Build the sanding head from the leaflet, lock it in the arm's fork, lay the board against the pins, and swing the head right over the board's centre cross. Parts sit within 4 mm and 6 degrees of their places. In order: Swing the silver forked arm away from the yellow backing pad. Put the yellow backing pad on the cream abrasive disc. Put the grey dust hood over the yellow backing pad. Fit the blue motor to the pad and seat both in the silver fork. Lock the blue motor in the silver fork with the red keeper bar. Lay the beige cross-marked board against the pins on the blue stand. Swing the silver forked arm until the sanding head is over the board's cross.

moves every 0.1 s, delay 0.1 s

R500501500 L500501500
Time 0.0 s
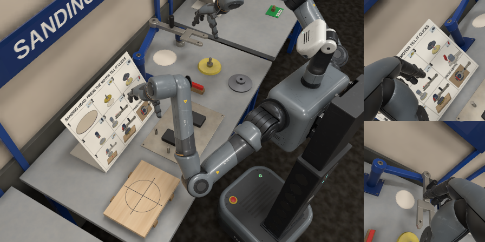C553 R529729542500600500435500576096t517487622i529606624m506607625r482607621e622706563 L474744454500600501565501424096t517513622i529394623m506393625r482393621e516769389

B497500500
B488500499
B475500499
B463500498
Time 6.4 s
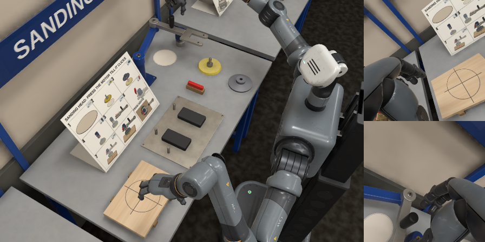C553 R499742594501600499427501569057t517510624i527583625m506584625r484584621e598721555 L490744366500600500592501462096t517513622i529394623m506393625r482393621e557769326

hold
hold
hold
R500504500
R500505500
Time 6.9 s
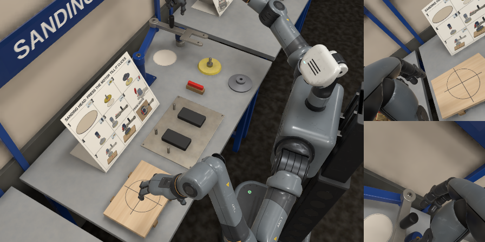C553 R499741594500600500427500569057t517510624i527583625m506584625r484584621e598721555 L490744366500600500592501462096t517513622i529394623m506393625r482393621e557769326

R500505500
hold
hold
hold
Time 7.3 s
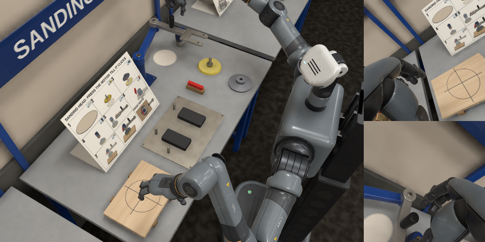C553 R499742594500600500427500569057t517510624i527583625m506584625r484584621e598721555 L490744366500600500592501462096t517513622i529394623m506393625r482393621e557769326

R493515505t500505500i500495500m500494500r500495500
R487527510t500508500i499493500m500489500r501492500
R487534511t500512500i499488500m500488500r501488500
R490534509t500504500i500498500m500500499r501494500
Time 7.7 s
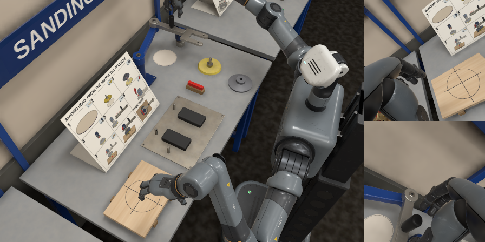C553 R495749596500600500427501569045t517515624i526578625m506576625r485578621e595723554 L490744366499600500592501462096t517513622i529394623m506393625r482393621e557769326

R495530506501501501500t501514498i499492499m500498499r500495500
R498523502t500501500i500496500m500495500r500497500
R500514501t500503500i500495500m500491501r500495500
Rt499501500i500496500m500496500r500494500
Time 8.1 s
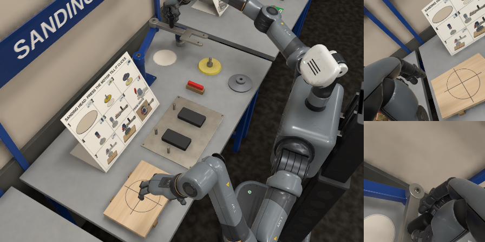C553 R493759599500600500428500569030t517524623i526570625m506571624r485571621e594728554 L490744366500600500592501462096t517513622i529394623m506393625r482393621e557769326

Rt500503500i500496500m500496500
Rt500506500i499494500m500495500r500495500
Rt500510500m500491500r500494500
Ri500495500m500495500r501494500
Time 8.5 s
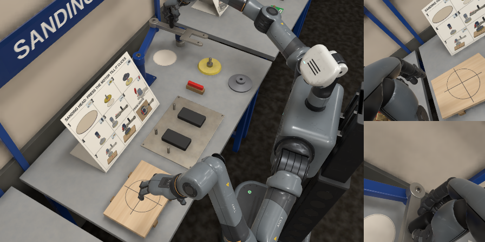C553 R493760599500600500428500569021t517527623i525565625m506565625r486564621e594728554 L490744366500600500592501462096t517513622i529394623m506393625r482393621e557769326

Rt500504499i500495499m500498499r500495500
Rt502516494i499489496m500495497
Rt503527488i499483493m500491495
Rt504530487i499482493m500491496
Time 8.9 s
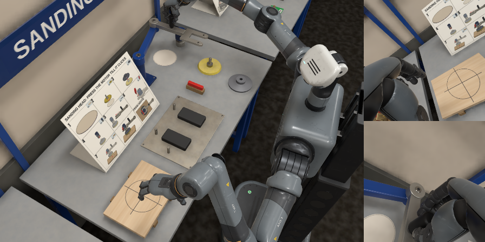C553 R493760599500600500428500569018t517529623i525563625m506564625r486559621e594728554 L490744366500600500592501462096t517513622i529394623m506393625r482393621e557769326

Rt503528489i499483494r500499500
Rt502521493i499487496m500493498
hold
Rt503524492i499485495m500492497
R502503499t503522492i499486495
R513503492500503500500t503521493
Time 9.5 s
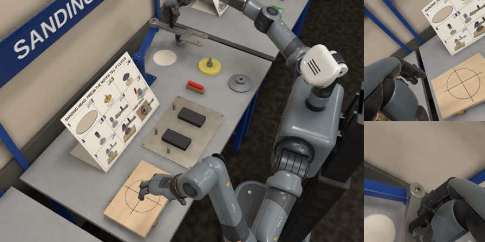C553 R493760598500600501428499569017t517530623i525564625m506564625r486558621e594728554 L490744366500600500592501462096t517513622i529394623m506393625r482393621e557769326

R525503484500506500500t503522492i499485495
R534503477499508499500t503525491i499483494m500490496
R538503473499509499500t502527489i498481493
R538503471499510499500t502528489i498479493m500489496 L501502501
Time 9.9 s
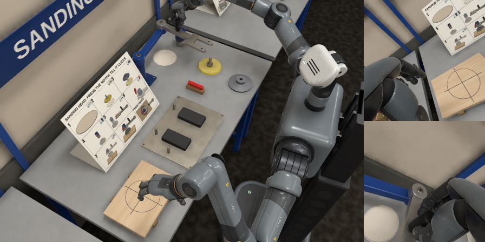C553 R503760590499600501435499576017t518531623i525565625m506564625r486558621e605727559 L490744365500600500592500462096t517513622i529394623m506393625r482393621e557769326

R535503469499511499500
R531503465499511499500i498479492
R527503462499512499500
R521504458499515499500
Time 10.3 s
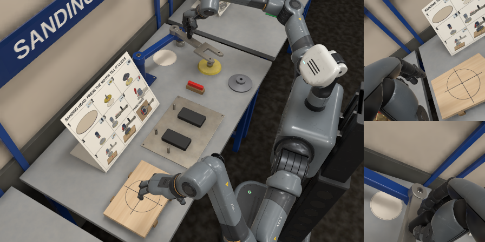C553 R516760576499600501448498585017t517531623i525565625m506564625r486558621e618723560 L490744366500600500592500462096t517513622i529394623m506393625r482393621e557769326

R515504456499518498500
R510504454499518498500 L501503499
R506504454499518499500 L501503499
R503504453499518499500
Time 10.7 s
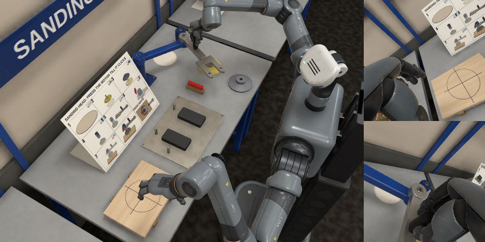C553 R521760557499600501472499596017t517531623i525565625m506564625r486558621e615722560 L490744366500600500592500462096t517513622i529394623m506393625r482393621e557769326

R500504454499518499500e465494489
R499504461499515499500e469489487
R499504470499511499500t502521493i499484495m500491497e477491489
R500504483499506499500t500507498i500494499m500497499e487494493
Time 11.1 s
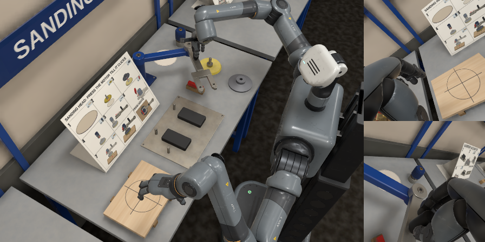C553 R520760540499600501496499600017t517531623i525565625m506564625r486558621e602719556 L490744366500600500592500462096t517513622i529394623m506393625r482393621e557769326

Rt500499500i500501500m500501500r500501500
Rt500499500i500501500m500501500r500502500
Rt500498500i500501500m500502500r500503500
Rt500498500i500501500m500502500r500503500
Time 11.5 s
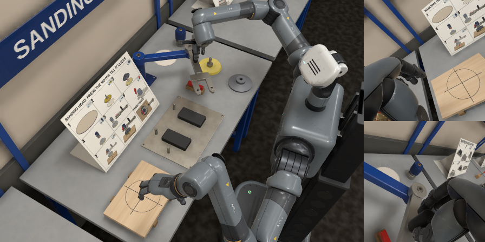C553 R520760538500600501500499600021t517529623i525568626m506565625r486559621e598718554 L490744366500600500592501462096t517513622i529394623m506393625r482393621e557769326

Rt500494500i500504499m500505500r499507500
Rt500491500i501507498m500508499r499509500
Ri501507498r499509500
Ri500503500m500504500r499509500
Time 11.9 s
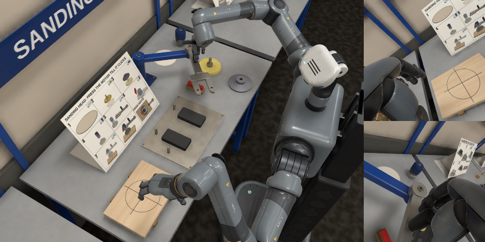C553 R520760537500600500499500600034t517523623i526573624m506572624r486567621e599718554 L490744366500600500592501462096t517513622i529394623m506393625r482393621e557769326

R500503500500497500500
R500503500500480500500i500498501r500503500e518491504
R500503500500463500500
R502502500500455500500
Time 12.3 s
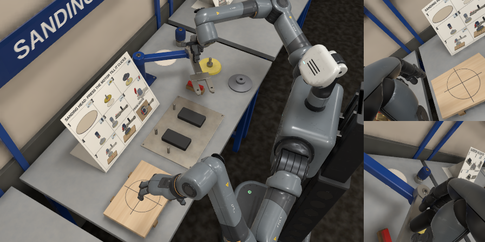C553 R520760537500600500479500598038t517520623i526574625m506574625r485574621e602716555 L490744366500600500592500462096t517513622i529394623m506393625r482393621e557769326

R502502500500453500500
R501503500500454500500
R499503500500457501500
R499502500499473501500
